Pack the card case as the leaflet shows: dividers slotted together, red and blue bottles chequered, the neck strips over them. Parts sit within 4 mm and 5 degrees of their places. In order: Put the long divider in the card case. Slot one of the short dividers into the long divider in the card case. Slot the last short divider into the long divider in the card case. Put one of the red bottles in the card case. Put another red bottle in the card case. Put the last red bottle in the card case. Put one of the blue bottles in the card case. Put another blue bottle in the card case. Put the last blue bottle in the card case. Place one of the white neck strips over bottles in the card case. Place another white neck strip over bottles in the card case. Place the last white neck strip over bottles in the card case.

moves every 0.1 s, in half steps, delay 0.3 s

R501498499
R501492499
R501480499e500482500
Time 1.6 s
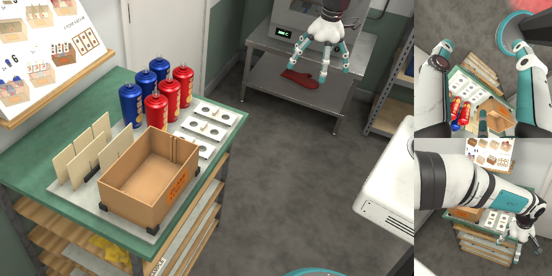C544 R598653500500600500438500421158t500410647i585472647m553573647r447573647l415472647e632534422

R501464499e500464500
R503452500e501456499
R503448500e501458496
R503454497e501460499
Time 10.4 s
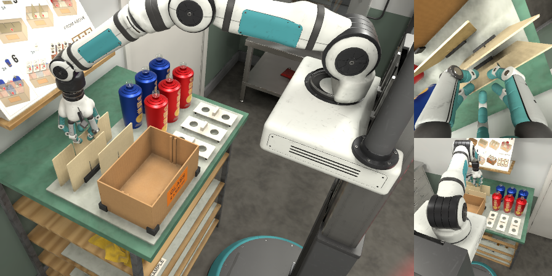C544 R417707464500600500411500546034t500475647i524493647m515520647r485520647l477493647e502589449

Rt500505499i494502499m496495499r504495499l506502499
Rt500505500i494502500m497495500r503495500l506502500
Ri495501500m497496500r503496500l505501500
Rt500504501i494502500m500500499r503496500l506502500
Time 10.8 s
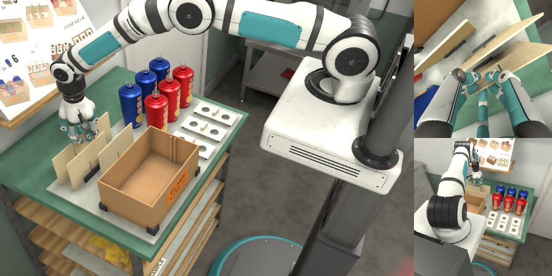C544 R417708464500600500411500546021t500481646i517495647m510514647r489515647l483495647e502590449

Rt500505500i494503499m501500499r500500499l506503499
Rt500505500i493503499l507503499
Rt500506499i492503501l508503501
Rt500506500
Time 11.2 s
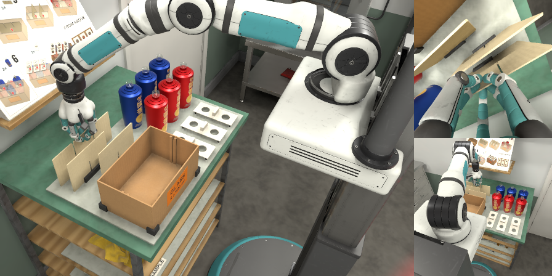C544 R417708464500600500411500546013t500486647i512495648m508512647r492512648l488495648e502589449

Rt500507499i493502499
Rt500507496i489503494m496494497r503494497l511503494
Rt500516489i475507482m488482488r511483488l525507482
Rt500525480i462511467m481472475r519472475l538511467
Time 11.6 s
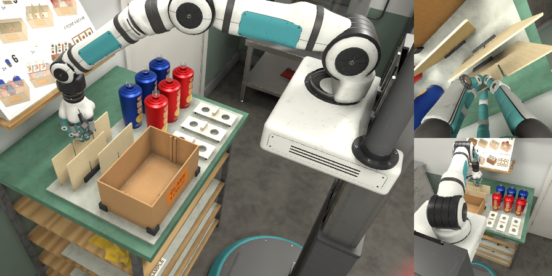C544 R417708464500600500411500546014t500489649i509498651m509514647r491514647l491498651e502589448

Rt500530474i456513455m478467464r522467465l544513455
Rt500529476i458512457m479468466r520468467l542512457
Rt500528477l542511457
hold
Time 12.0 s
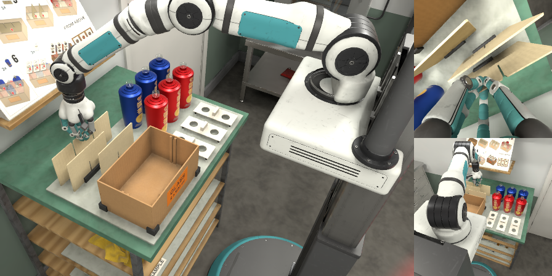C544 R417708464500600500411500546006t500492646i506500649m506511645r494511645l494500649e502590449

hold
R503482501
R503464501
R503446501
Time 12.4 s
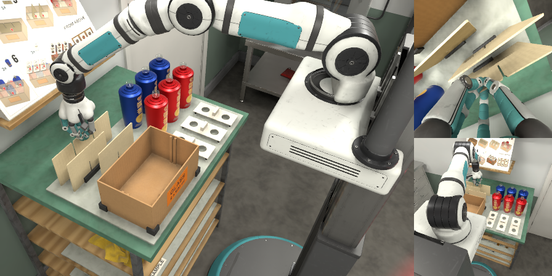C544 R417708464501600500411501546006t500493646i505500649m505512645r494512645l494500649e502590449

R503432501
R504416499
R511408498
R525406490
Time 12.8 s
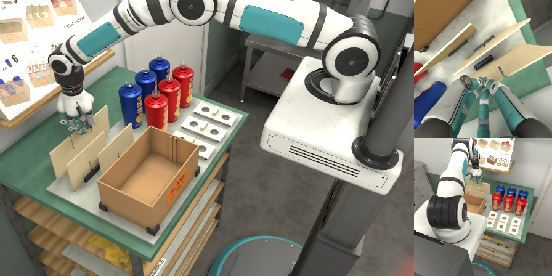C544 R417698464500600500411500546006t500493646i505500649m505512645r494512645l494500649e503581448

R542414481501500497500
R563432469
R580454462499500496500
R588470459501500494500
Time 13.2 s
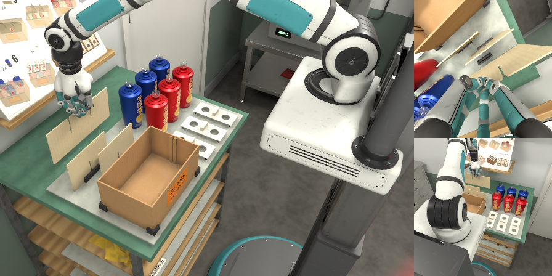C544 R422678461500600500411500546006t500493646i505500649m505512645r494512645l494500649e509563446

R589480456501500494500
R590488455500500493500
R592492457
R592496457499500496500
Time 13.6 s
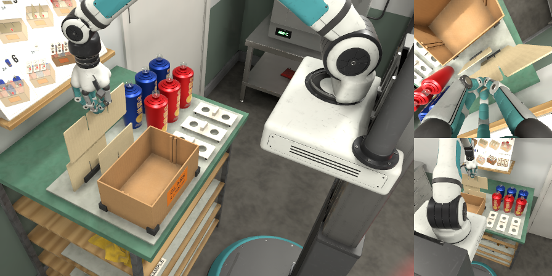C544 R440671452503600501411502546006t500493646i505500649m505512645r494512645l494500649e519546441

R590500458499500496500
R582504461
R573506465501500497500
R560506471
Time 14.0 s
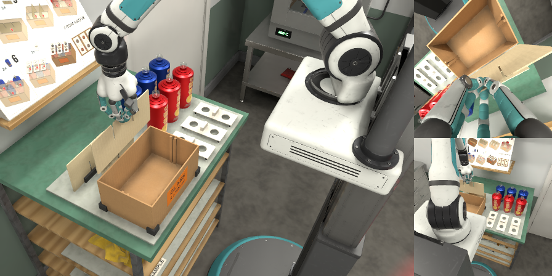C544 R460670442506600501411505546006t500493646i505500649m505512645r494512645l495500649e529535437

R546506478
R525504490
R511500498
hold
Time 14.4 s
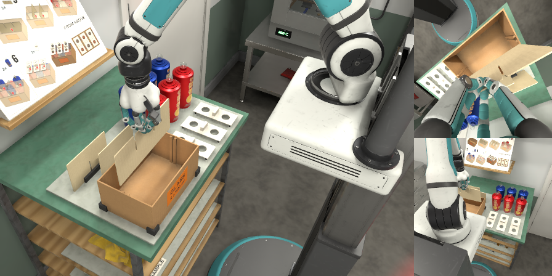C544 R473672436507600502411505546006t500493646i505500649m505512645r494512645l495500649e534531434

hold
hold
R504502502497498499500
R506508501
R506510501
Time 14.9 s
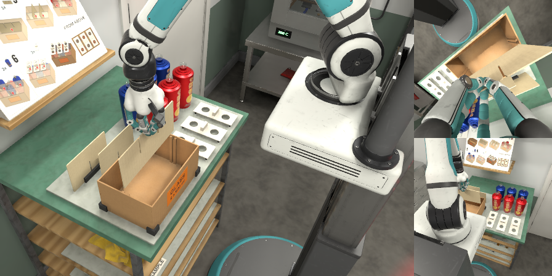C544 R474672435507600501411506546006t500493646i505500649m505512645r494512645l495500649e534530433

R504508499
R503508501
R502508499
R501508497
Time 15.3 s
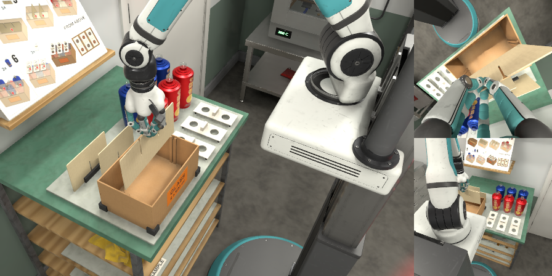C544 R475674435508600500411507545006t500493646i505500649m505512645r494512645l495500649e533531434

R501508497
R501508497
R502506499
R504508502
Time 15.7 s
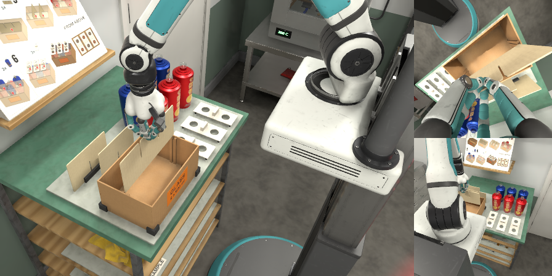C544 R474676435507600500411506545006t500493646i505500649m505512645r494512645l495500649e531533434

R505508504498500501500
R504506502
hold
R503500501
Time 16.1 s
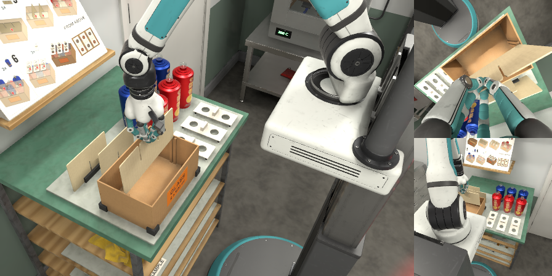C544 R474679435507600500411507545006t500493646i505500649m505512645r494512645l495500649e530534434

hold
hold
R505514507496500501500
R507532510492500503500
